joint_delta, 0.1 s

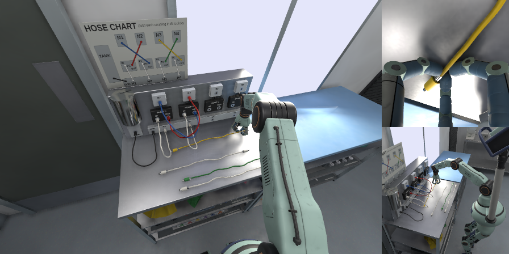R joints 24 61 55 -3 56 -24, 594 -295 0, 0 -10 -100, 100 3 0, 10, tips 0 -14 133, 12 7 132, -9 6 133. Torso joints 291. Base. Head -15 45. Camera 49 190 696, 68 -18 -71, -26 -97 0

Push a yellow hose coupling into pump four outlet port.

R500505496498500501496t500501500i498498501m500500499 E499500
